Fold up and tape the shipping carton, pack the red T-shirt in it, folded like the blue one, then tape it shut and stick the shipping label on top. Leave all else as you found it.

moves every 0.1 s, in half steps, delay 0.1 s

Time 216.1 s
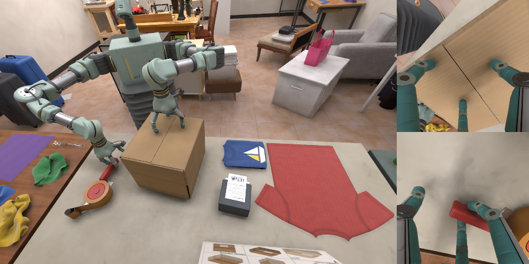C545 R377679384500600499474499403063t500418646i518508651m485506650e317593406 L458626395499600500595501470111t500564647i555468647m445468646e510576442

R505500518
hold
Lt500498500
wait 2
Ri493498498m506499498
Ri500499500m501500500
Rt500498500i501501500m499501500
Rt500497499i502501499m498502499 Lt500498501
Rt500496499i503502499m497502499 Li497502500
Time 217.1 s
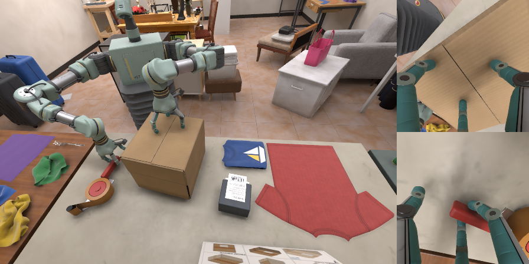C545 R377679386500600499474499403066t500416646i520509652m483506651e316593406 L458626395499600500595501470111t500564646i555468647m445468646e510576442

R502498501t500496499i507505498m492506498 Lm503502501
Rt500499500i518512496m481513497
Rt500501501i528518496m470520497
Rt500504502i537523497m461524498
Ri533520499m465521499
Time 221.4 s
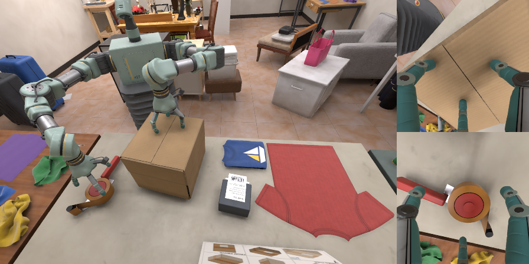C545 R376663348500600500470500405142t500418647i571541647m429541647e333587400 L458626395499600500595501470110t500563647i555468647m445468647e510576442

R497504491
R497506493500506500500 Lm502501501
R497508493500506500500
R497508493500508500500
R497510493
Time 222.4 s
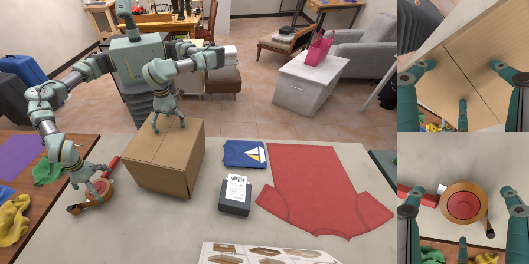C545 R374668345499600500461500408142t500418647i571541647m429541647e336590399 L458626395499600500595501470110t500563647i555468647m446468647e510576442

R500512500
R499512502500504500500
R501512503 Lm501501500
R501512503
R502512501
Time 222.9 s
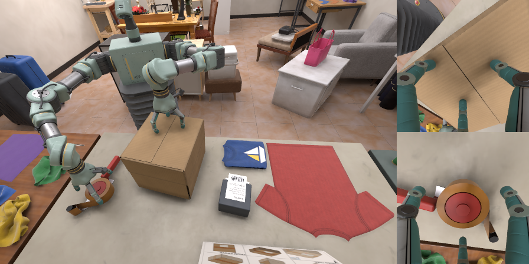C545 R374671344499600500458500409142t500418647i571541647m429541647e336592399 L458626395499600500595501470110t500563647i555468647m445468647e510576442

R502512501
R502512501
R501512503
R501512503
R501512503
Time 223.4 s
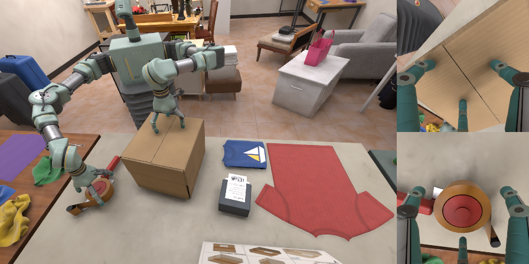C545 R374674344500600500458500409142t500418647i571541647m429541647e337594399 L458626395499600500595501470111t500563647i555468647m445468646e510576442

R501512503
R501512503
R501512503
R502512504
R502512504
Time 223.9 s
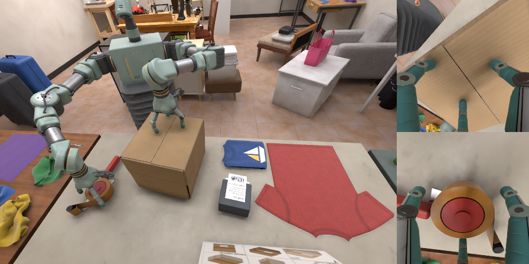C545 R374677344500600500458500409142t500418647i571541647m429541647e337596399 L458626395499600500595501470111t500563647i555468647m445468646e510576442

R503510502
R502506501
Lm500501501
R501498503
hold
Li497503500
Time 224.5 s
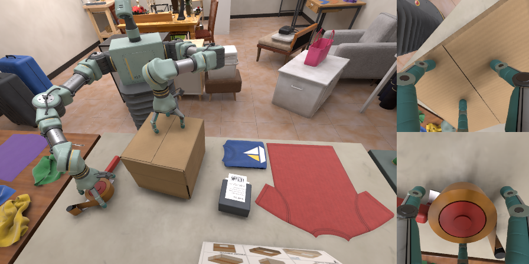C545 R374679344500600500458500409142t500418647i571541647m429541647e337598399 L458626395499600500595501470110t500563647i555468647m445469647e510576442

hold
Rt500505500i495498500m504497500
hold
Rt500504500i496498500m504498500
Rt500503500i496498500m504498500 Li498502501m501500500
Rt500503500i496497500m504498500 Lm501500500
Rt500503500m504498500 Lm500500499
Rt500503500i497498500m503498500 Lm500501500
Rt500503500i496498500m503498500 Lm500500501
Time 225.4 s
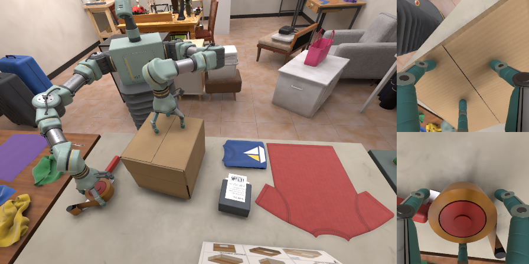C545 R374679344500600500458500409127t500427647i561535647m438535647e337598399 L458626395499600500595501470110t500563647i554469646m445468646e510576442

Rt500503500m503498500 Lm500500501
Rt500503500i496498500m503498500
Rt500503500i496498500m503498500
Rt500503500i496498500m503498500
Rt500503500i496498500m503498500 Li499502501
Rt500503500i496498500m504498500
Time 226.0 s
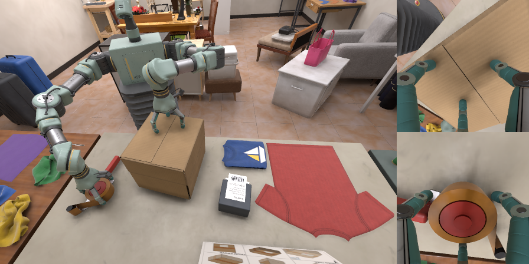C545 R374679344500600500458500409117t500432647i556533647m442533647e337598399 L458626395499600500595501470110t500563647i554469647m445468647e510576442

Rt500503500i496498500
Rt500504500i496497500m504498500 Lm499500500
Ri496497500m504498500 Li499501501
Rt500504500i501500500m504498500
Rt500504500i501500500m504498500
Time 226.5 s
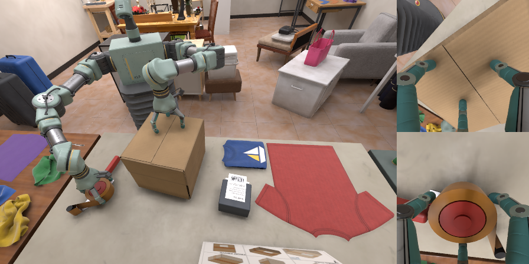C545 R374679344500600500458500409106t500437647i552530647m448530647e337598399 L458626395499600500595501470110t500563647i554469647m445468647e510576442

Rm499500500
Rt500504500 Lt500499501
Rt500505500i492495500m508495500 Li500501500
Rt500517499i476486498m524486498
Rt500528496i462478492m538478492
Rt500531496i460477491m540478491 Lt500499500
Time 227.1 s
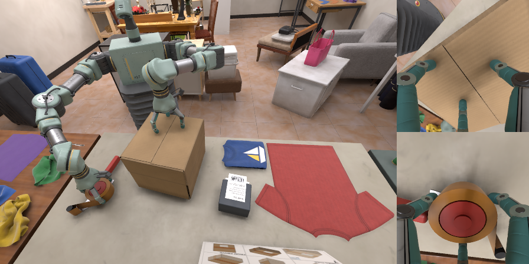C545 R374679344499600500458500409099t500442647i550529647m450529647e337598399 L458626395499600500595501470110t500563647i554469647m445468647e510576442

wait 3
Lt500499500
hold
Li501500500
hold
hold
R502494504
R502492504
R502486504i462477491m538477491 Lm498500500
R501480503
R501470506 Lt500500499
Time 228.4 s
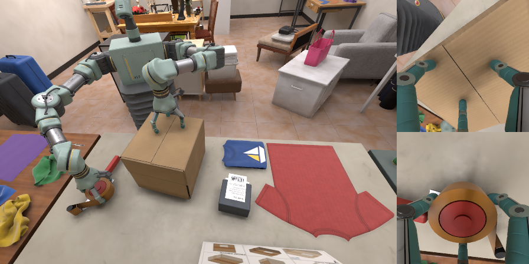C545 R374678344500600500458500409099t500442647i550529647m450529647e337597399 L458626395499600500595501470110t500563647i555468647m445468647e510576442

R501464506 Lt500500499
R502456508 Lt500501500i501500500
R503450507 Lt500500501
R502446508
R502442508
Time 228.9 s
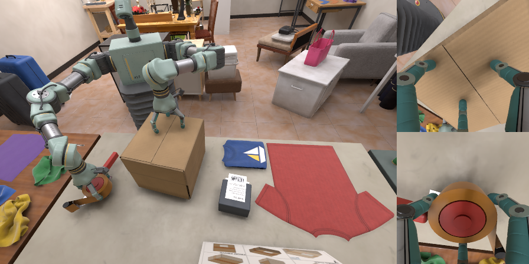C545 R374671345500600500458500409099t500442647i550529647m450529647e335593399 L458626395499600500595501470110t500563646i555469646m445468647e510576442

R502440508
R500440510 Li502500500
R502442511502502497500
R500442510503506495500
R502444511507508490500
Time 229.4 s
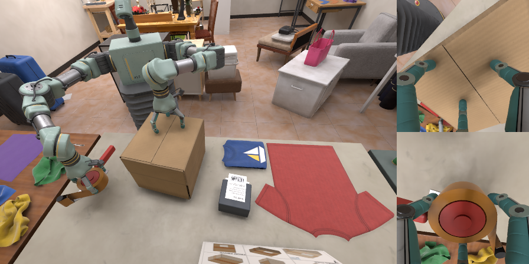C545 R374659347501600501457501410099t500442647i550529647m450529647e332585401 L458626395499600500595501470110t500563647i555469646m445468647e510576442

R504444512508512488500
R507446512510512485500 Li502499500
R507446512510514485500
R509446511511514483500i462476491
R511448512512516482500
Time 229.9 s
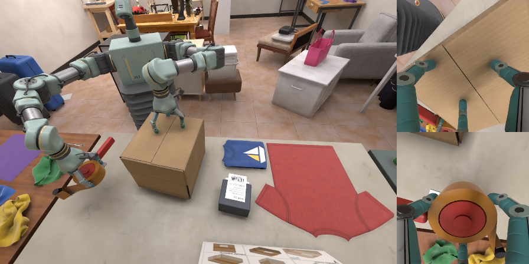C545 R375649349510599506451511414099t500442647i550529647m450529647e330581402 L458626395499600500595501470110t500563647i555469646m445468647e510576442

R514448512512516482500
R515450513511516481500
R517450511511516481500
R518454510512518482500
R518456510514518480500
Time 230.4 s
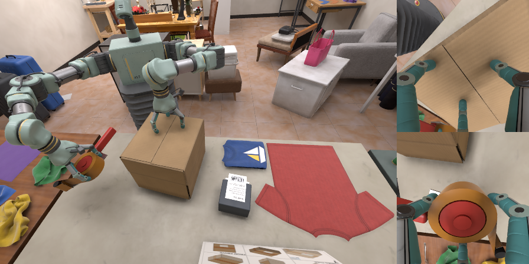C545 R379638351527596513442526423099t500442647i550529647m450529647e327579403 L458626395499600500595501470110t500563647i555469646m445468647e510576442

R518458510514516480500 Lm497500500
R519458508512516479500
R520458506511516481500
R521456505512516482500
R519456504512518482500
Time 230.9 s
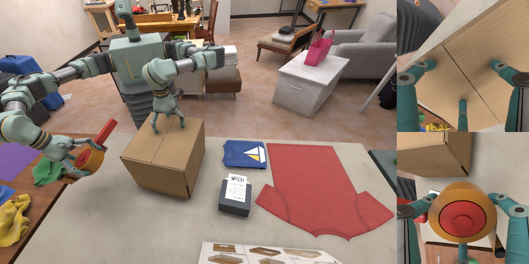C545 R383631352541590517439540432099t500442647i550529647m450529647e325579404 L458626395499600500595501470110t500563647i555469646m445468647e510576442

R519454501514518480500 Li503499501
R520454499512518479500m537476491 Lt500501500
R519452496512516479500
R521452495512516479500
R523450494514518480500
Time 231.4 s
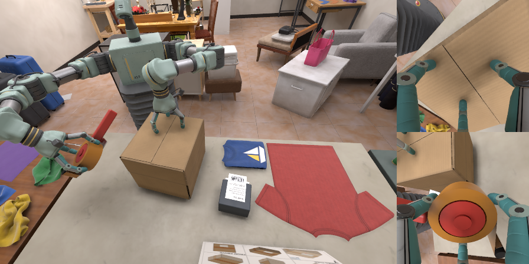C545 R388620351557580519438557446099t500442647i550529647m450529647e325579404 L458626395499600501595501470111t500563647i555469647m444468647e510576442

R524452492514518480500
R526450494512518479500 Lm499500500
R527452492512516479500 Li503498499
R527452489512518479500
R528454488512518479500i463475491
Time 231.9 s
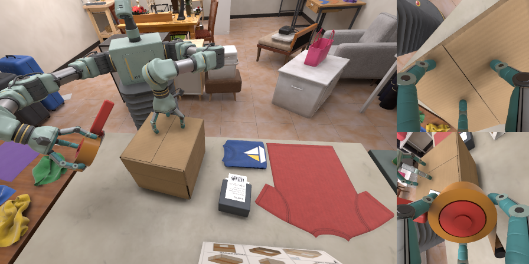C545 R393611349569570518441569458099t500442647i550529647m450529647e326580403 L458626395499600501595501470111t500563647i555469647m444468646e510576442

R528454488512518479500
R528454488512516479500
R529456486514516480500
R529458486514518480500 Lm500501501
R532462485512518479500
